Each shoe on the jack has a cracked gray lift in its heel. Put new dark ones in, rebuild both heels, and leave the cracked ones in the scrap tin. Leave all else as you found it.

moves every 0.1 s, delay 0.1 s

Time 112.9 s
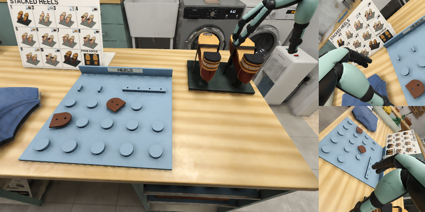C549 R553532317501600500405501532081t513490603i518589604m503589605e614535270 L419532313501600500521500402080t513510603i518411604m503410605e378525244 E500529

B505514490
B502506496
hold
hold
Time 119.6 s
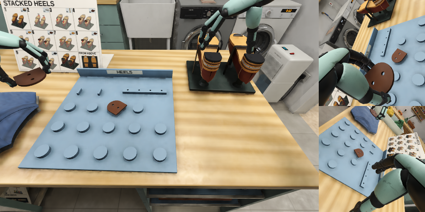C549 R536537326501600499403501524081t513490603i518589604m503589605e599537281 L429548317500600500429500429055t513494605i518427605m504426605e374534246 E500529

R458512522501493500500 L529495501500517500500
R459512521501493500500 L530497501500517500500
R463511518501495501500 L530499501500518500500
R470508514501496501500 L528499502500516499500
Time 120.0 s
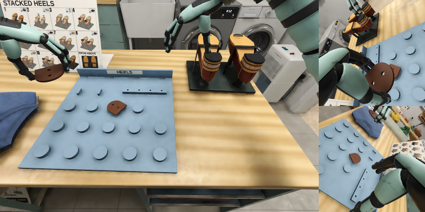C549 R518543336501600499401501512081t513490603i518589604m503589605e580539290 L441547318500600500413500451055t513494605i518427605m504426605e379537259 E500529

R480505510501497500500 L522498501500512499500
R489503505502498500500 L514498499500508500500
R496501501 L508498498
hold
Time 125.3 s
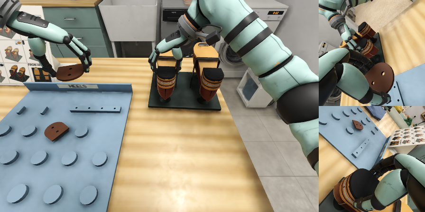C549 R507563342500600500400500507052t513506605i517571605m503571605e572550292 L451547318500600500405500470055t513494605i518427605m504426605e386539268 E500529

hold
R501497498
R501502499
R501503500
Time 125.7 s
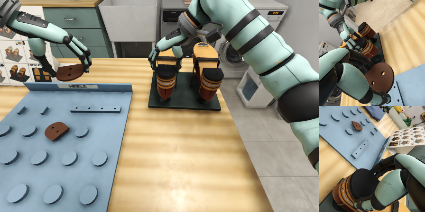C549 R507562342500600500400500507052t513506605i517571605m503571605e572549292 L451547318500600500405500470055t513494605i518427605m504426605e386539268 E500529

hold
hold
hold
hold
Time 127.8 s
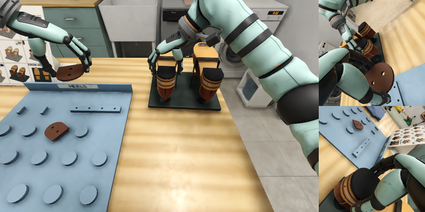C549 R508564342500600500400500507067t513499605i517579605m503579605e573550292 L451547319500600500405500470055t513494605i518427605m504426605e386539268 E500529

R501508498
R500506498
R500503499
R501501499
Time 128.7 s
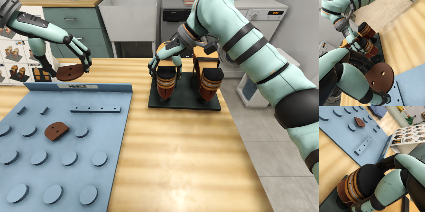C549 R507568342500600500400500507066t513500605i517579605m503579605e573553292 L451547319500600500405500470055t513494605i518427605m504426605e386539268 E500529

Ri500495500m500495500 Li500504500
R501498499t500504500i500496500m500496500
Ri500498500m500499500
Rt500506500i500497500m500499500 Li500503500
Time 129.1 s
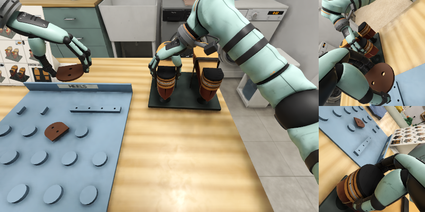C549 R507568342499600501400499507056t513505605i517573605m503573605e574554292 L451547319500600500405500470054t513494605i518427605m504427605e386539268 E500529

Rm500499500
Rt500506500i500496500m500498500
R501496498m500497500
R501493498i500496500
R501491499
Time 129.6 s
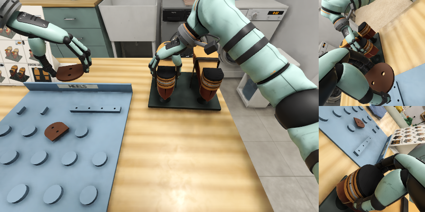C549 R507567342499600501400499507055t513506605i517573605m503572605e574554291 L451547318500600500405500470054t513494605i518427605m504427605e386539268 E500529

R501490499 L502499499
R501490498 L506499501500501500500
R501491498 L511499503500502500500
R501492499 L520500507500504500500
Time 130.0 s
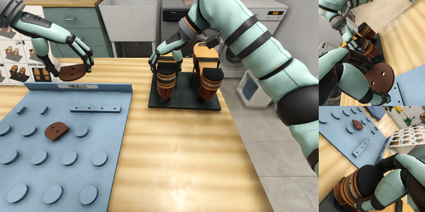C549 R507564342499600501400499507054t513506605i517572605m503572605e573551292 L453547319500600500404500471054t513494605i518427605m504427605e387539269 E500529

R501492499 L529502510500505500500
R502490499 L533502512501506500500
R504488498 L534502513501506500500
R509490496 L534502512501506500500
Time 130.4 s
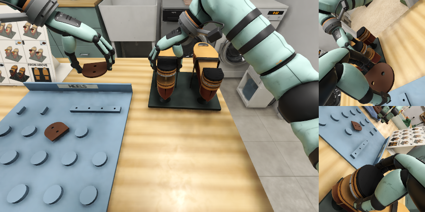C549 R508560342499600501400499507054t513506605i517572605m503572605e572549292 L465548324500600499402500479054t513494605i518427605m504427605e395540277 E500529

R516493495 L534502512501506500500
R525496494 L535502513501506500500
R533498493 L535502513501506500500
R536498492 L535502513501506499500
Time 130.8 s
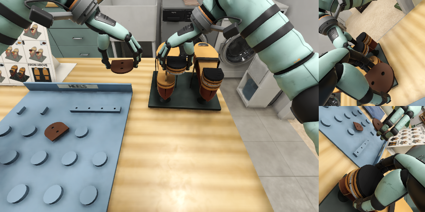C549 R516558340499600501400499507054t513506605i517572605m503572605e578548291 L480550330500600499401500488054t513494605i518427605m504427605e409541286 E500529

R536498492 L534502513501506499500
R536498492 L533502512501506500500
R535498492 L533502512501506500500
R532498492 L532502512501506500500
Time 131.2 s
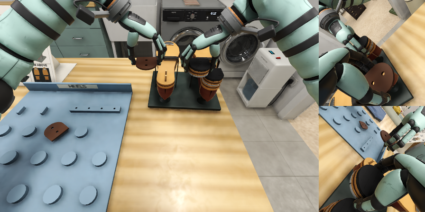C549 R532558337499600501400499507054t513506605i517572605m503572605e591550286 L495551336500600499400500498054t513494605i518427605m504427605e424540292 E500529

R527499493 L529502511501505499500
R517502495 L521502508501504499500
R508505497 L512503505501503500500
R503505498 L505509502
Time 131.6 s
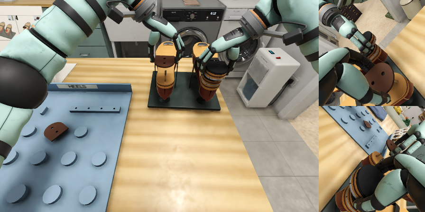C549 R542559335499600501400499507054t513506605i517572605m503572605e598551282 L506553341500600499400500506054t513494605i518427605m504427605e440538294 E500529

R500503499 L500515499501501499500
R498501499 L498515498
L498511498
L499505498
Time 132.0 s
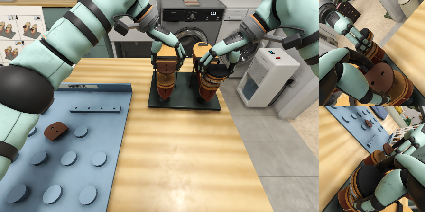C549 R543561335499600501400499507054t513506605i517572605m503572605e600552281 L507560342500600500400500507054t513494605i518427605m504427605e441542294 E500529

hold
R500498499
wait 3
R499498499
R498498499
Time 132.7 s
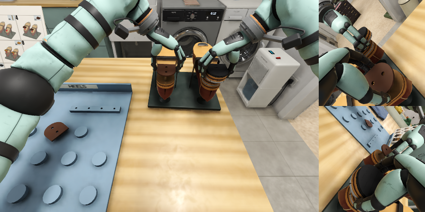C549 R543561335499600501400499507054t513506605i517572605m503572605e600552281 L507561342500600500400500507054t513494605i518427605m504427605e440543294 E500529

hold
R499498498
hold
Lt501495500
hold
L499500499
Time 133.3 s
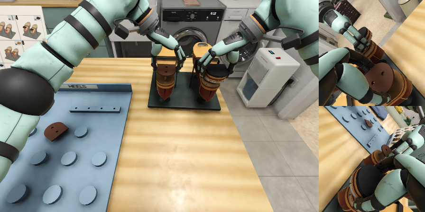C549 R542561335499600501400499507054t513506605i517572605m503572605e599552281 L507560342500600500400500507054t513494605i518427605m504427605e440543294 E500529

L499503499500499500500
L499504498
L498502498
L498500498
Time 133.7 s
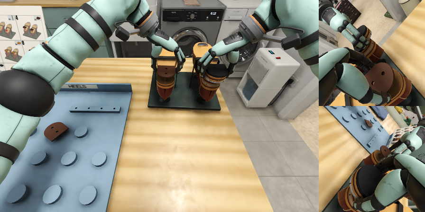C549 R542561335499600501400499507054t513506605i517572605m503572605e599552281 L507562342500600500400500506054t513494605i518427605m504427605e440544294 E500529

L499500499
L499500499
hold
hold
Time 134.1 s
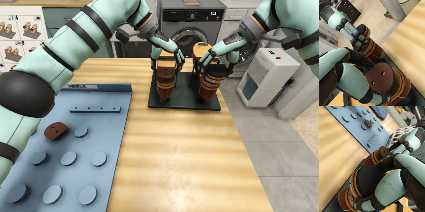C549 R542561335499600501400499507054t513506605i517572605m503572605e599552281 L507563342500600500400500506054t513494605i518427605m504427605e440545294 E500529

hold
Rt501506500 L499499498
Rt500503500i500498500m500499500 L499501498
Rt500499500i500501500m500501500 L499502498
L499503498
Rt500498500i500502500m500502500 L499504498
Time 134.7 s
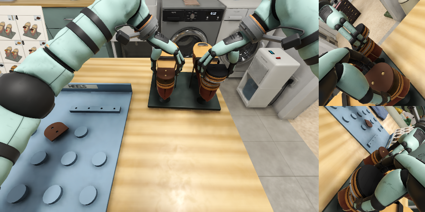C549 R542561335499600501400499507055t513505604i517573605m503573606e599552281 L507564342500600500400500506054t513494605i518427605m504427605e439546294 E500529

R499496499t500498500i500502500m500503500 L500505499
R499494499500499500500t500496500i500504500m500504500 L500504499
R500495499t500496500i500505500m500505500 L499503498
L499503498
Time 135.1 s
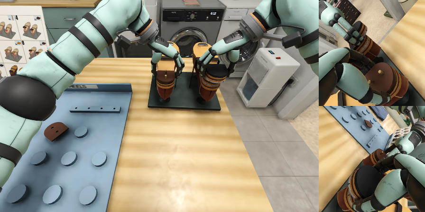C549 R542560335499600501400499507061t513503605i517575605m503576605e599551281 L507567342500600500400500506054t513494605i518427605m504427605e439547294 E500529

Ri500502500
hold
hold
Rt500505500i500495500m500495500 L499499498t500498500i500502500m500501500
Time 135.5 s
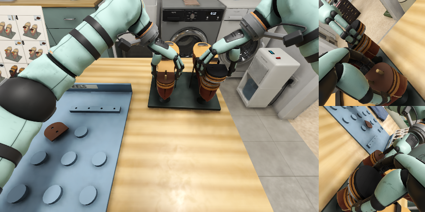C549 R542560335499600501400499506067t513500604i518579605m503579605e599551281 L507568342500600500400500506054t513494605i518427605m504427605e439548294 E500529

Lt500501500i500501500m500501500
Rt500505500i500495500 Li500499500m500499500
Rt500505500i500495500m500495500 Lt500502500i500498500m500498500
Rt500503500i500498500m500499500 Lt500502500i500497500m500497500
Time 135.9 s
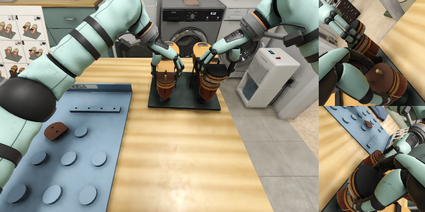C549 R542560335499600501400499506057t513505605i517574605m503574606e599551281 L507568342500600500400500506057t513496605i518426605m504426605e439548294 E500529

Rt500506500i500496500m500498499 Lt500503500i500497500m500496500
Rt500505500i500497500 Lt500505500i500494500m500494500
Rt500506500i500496500m500498500 Lt500505500
Rm500498500
hold
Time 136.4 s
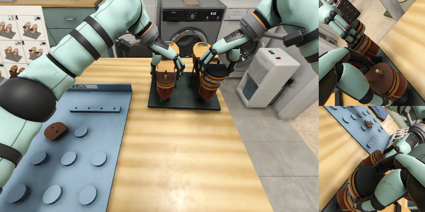C549 R542560335499600501400499506055t513506604i517573605m503573605e599551281 L507568342500600500400500506067t513500605i518420606m504421605e439548294 E500529

Ri500496500 L499496499m500499500
L499491499
R499497498 L499484498
R499494498 L499476498
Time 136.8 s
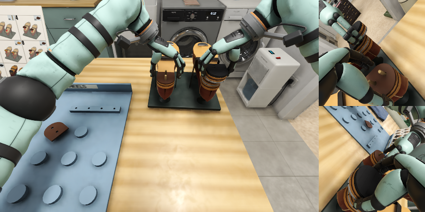C549 R542560335499600501400499506055t513506604i518573605m503573605e599551281 L507566342500600500400500506070t513502605i518419605m504419605e439547294 E500529

R499492499 L499470498500499500500
R499491499 L499468498500497500500
R497492499 L496470498501495500500
R492495500 L490475499501494500500
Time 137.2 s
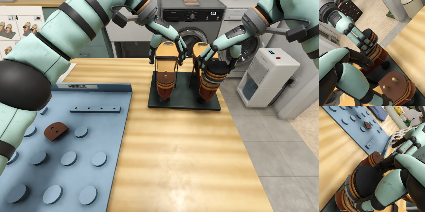C549 R542557335499600501400499506054t513506604i518573605m503573605e599550282 L507553342500600500400500503070t513502605i518419605m503419605e441540294 E500529

R484498501 L483483500500494500500
R475499503 L476491500500495500500
R468498505 L467496501500495500500
R466498505 L459498501500494500500
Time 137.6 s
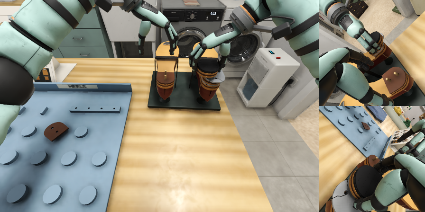C549 R534557336499600500400499506054t513506604i518573605m503573605e594549284 L498547343500600501400500494070t513502605i518419605m504419605e436536293 E500529

R465498504 L455499501500492500500
R465498504501501500500 L453498501500492500500
R466498505 L456498501499493500500
R468498505 L462499501499494501500
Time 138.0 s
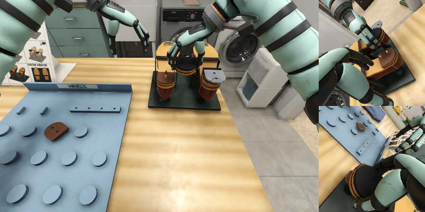C549 R519557339500600500400500507054t513506604i518573605m503573605e583547289 L479547344500600501401500483070t513502605i518419605m503419605e421538290 E500529

R473500504 L472499501500495501500
R479502502 L483498500500497500500
R487504500 L492498499
R495506500 L497498499
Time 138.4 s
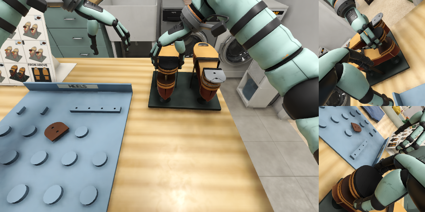C549 R508558342500600500400500507054t513506604i518573605m503573605e573546292 L468547345500600500403500477070t513502605i518419605m504419605e413539287 E500529

R500505499
R501502498
hold
hold
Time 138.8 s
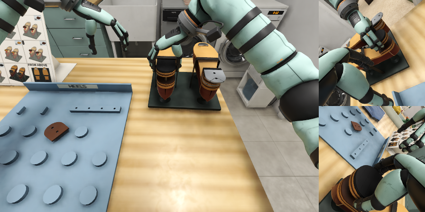C549 R507561342500600501400500507054t513506604i518573605m503573605e572548292 L467547345500600500403500477070t513502605i518419605m503419605e412539287 E500529

R501498499
hold
hold
L502498498
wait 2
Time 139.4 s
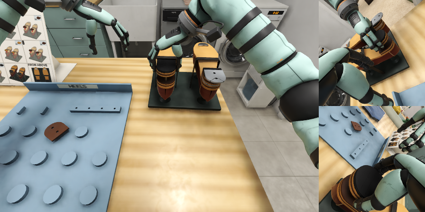C549 R507561342500600501400499507054t513506604i518573605m503573605e573548292 L468547345500600500403500477070t513502605i518419605m504419605e412539287 E500529

hold
R501500499
R502503499
R502503498
R501501498
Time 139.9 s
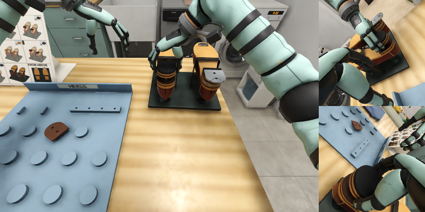C549 R507562342500600501400500507054t513506604i518573605m503573605e573549292 L468547345500600500403500477070t513502605i518419605m503419605e412539287 E500529

R500500498
R500500498
hold
hold
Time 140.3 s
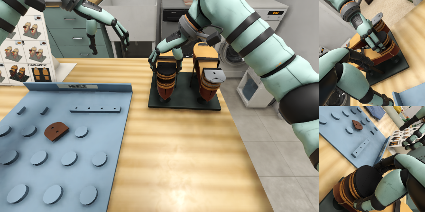C549 R507563342500600501400499507054t513506604i518573605m503573605e573550292 L468547345500600500403500477070t513502605i518419605m503419605e412539287 E500529

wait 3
Rt501506500
hold
hold
R501500499
R501503499
R501504498
R501504498
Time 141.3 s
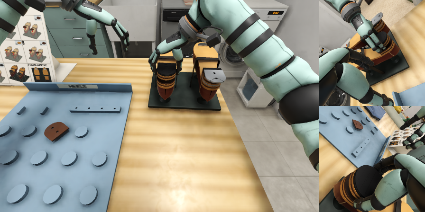C549 R508564342499600501400499507054t513506604i518573605m503573605e573550292 L468547345500600500403500477070t513502605i518419605m504419605e412539287 E500529

R501504499
R500503499
R500501498
hold
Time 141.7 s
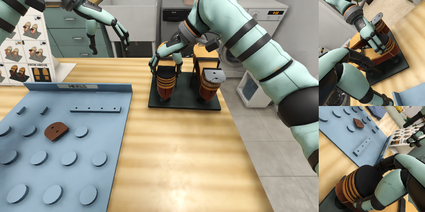C549 R508566342500600501400499507054t513506604i518573605m503573605e574552291 L468547345500600500403500477070t513502605i518419605m504419605e412539287 E500529

hold
Rt500504500i500497500
Rt500501500i500499500m500499500
Rt500499500i500501500m500501500
Rt500499500i500501500m500502500
Rt500498500i500502500m500503500
Rt500497500i500503500m500503500
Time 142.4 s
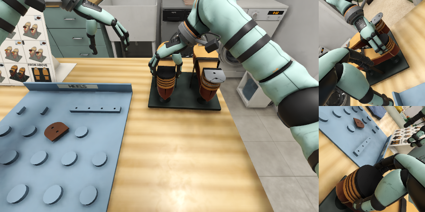C549 R507566342500600501400499507057t513505604i518574605m503574605e574552291 L468547345500600500403500477070t513502605i518419605m504419605e412539287 E500529

Rt500495500i500505500m500505500
hold
Rm500502500
hold
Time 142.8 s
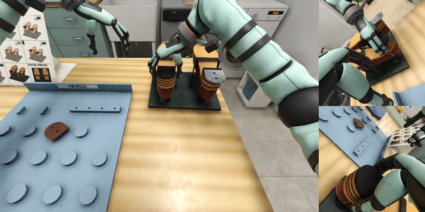C549 R507566342500600501400499507067t513500604i518579605m503579605e574552291 L468547345500600500403500477070t513502605i518419605m503419605e412539287 E500529

hold
R500495499
R500491498
R500489498
R500489499
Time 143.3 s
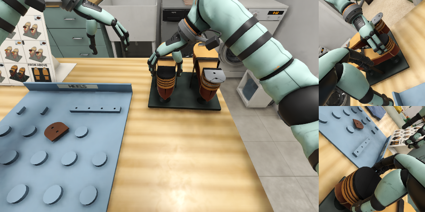C549 R507564342499600501400499507067t513500604i518579605m503579605e574551291 L468547345500600500403500477070t513502605i518419605m503419605e412539287 E500529

R500493499499500500500
hold
R501498498
hold
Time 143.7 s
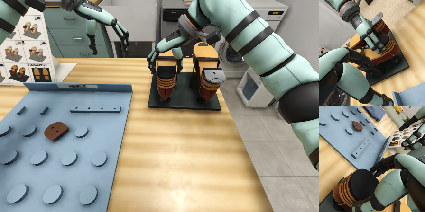C549 R507562342500600500400500507067t513500604i518579605m503579605e573549292 L468547345500600500403500477070t513502605i518419605m503419605e412539287 E500529

Rt500503500i500497500m500497500
Rt500509500i500491500m500491500
Rt500503500i500499500m500499500
Rt500507500i500496500m500498500
